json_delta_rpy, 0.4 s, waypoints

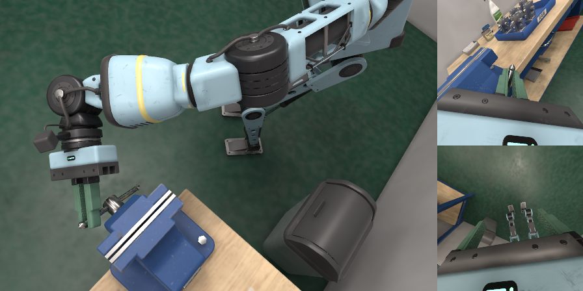R 430 37 1147, 0 0 -100, 0 -100 0, 110. L 602 639 961, -10 94 -33, 77 -13 -62, 10. Camera 514 756 1558, -22 -38 -90, -98 9 20

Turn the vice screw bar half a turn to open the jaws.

{"right": {"position": {"x": 0.0, "y": 0.0, "z": -0.1}}, "left": {"position": {"x": -7.9, "y": -5.2, "z": 9.6}, "rotation": {"roll": 0.6, "pitch": -9.6, "yaw": 4.1}, "grip": 0.06}}
